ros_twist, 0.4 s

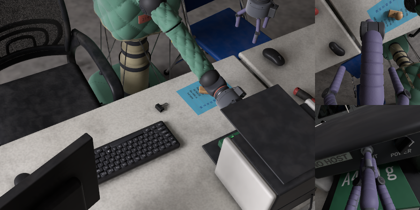R 895 -31 135, 100 0 -2, 1 -97 26, 5. L 637 139 288, 0 0 -100, 0 -100 0, 102. Camera 1479 -790 1265, -55 35 -76, 50 87 4

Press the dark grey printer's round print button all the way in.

right_twist: {linear: {x: -0.167, y: -0.037, z: 0.014}, angular: {x: 0.00, y: 0.47, z: 0.00}}
right_gripper: {position: 0.050}
left_twist: {linear: {x: -0.001, y: 0.000, z: 0.000}, angular: {x: 0.00, y: 0.00, z: 0.00}}
left_gripper: {position: 0.102}
